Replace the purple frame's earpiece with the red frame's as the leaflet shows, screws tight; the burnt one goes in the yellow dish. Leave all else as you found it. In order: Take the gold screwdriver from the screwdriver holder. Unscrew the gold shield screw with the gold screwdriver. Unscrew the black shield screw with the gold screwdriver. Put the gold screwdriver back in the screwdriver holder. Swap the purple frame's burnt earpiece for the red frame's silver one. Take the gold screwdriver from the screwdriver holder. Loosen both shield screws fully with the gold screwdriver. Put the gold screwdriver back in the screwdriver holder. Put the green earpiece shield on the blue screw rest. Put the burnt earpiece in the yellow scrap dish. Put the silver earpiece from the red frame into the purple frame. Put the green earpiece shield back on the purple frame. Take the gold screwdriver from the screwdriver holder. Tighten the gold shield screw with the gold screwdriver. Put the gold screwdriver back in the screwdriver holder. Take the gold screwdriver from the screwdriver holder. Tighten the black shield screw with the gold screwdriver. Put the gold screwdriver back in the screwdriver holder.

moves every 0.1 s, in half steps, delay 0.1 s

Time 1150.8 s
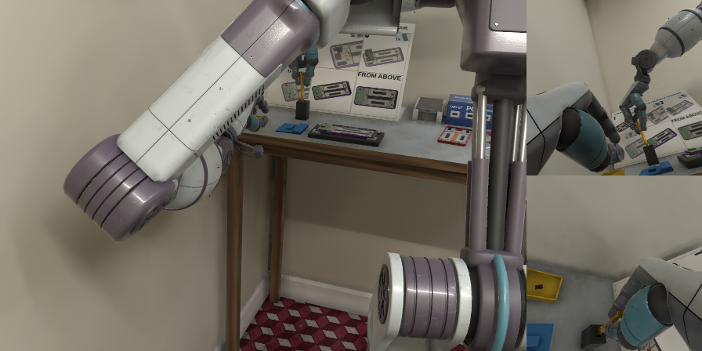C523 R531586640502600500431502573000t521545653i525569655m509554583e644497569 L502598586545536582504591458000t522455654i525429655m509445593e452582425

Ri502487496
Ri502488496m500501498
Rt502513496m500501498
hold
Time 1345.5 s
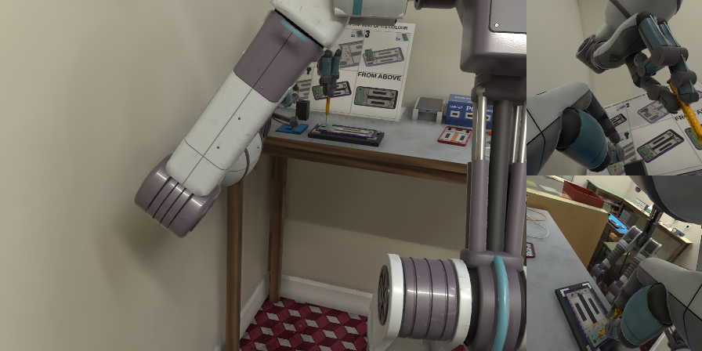C523 R545586608512599493526490404000t522546653i525567655m509556578e605512565 L524593630545536582504591458000t522455654i525429655m509445593e465603468

R502504501499522502500
R500504503500524500500
R502506504500526500500
R502504501499526502500
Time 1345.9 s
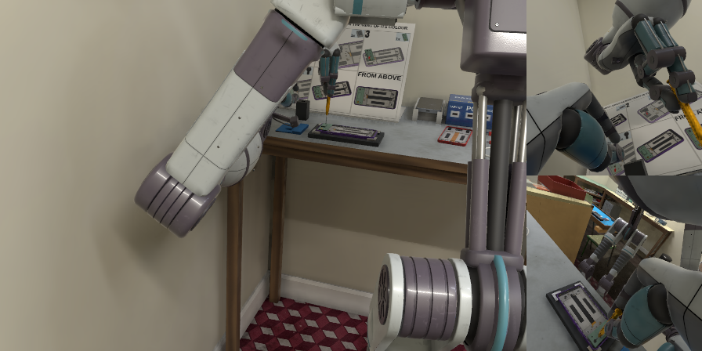C523 R545586609511599492510490401000t522546653i525567655m509556578e609514566 L524593630545536582504591458000t522455654i525429655m509445593e465603468

R502504501499526502500
R502504501500526500500
R500504503500526500500
R502506501499524502500
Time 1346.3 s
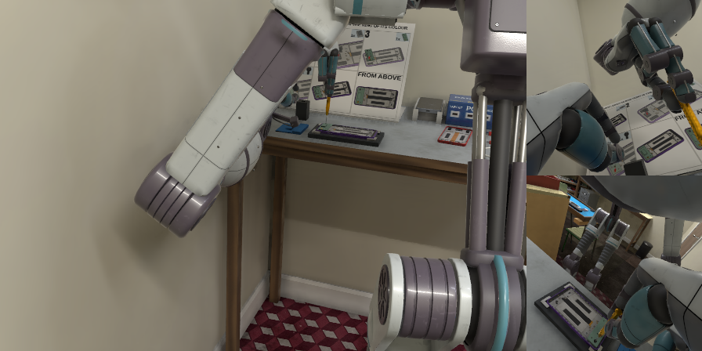C523 R545586609509599490491490401000t522546653i525567655m509556578e615515567 L524593630545536582504591458000t522455654i525429655m509445593e465603468

R502506501499526502500
R502504501500526500500
R502506501500526500500
R502506501499526502500
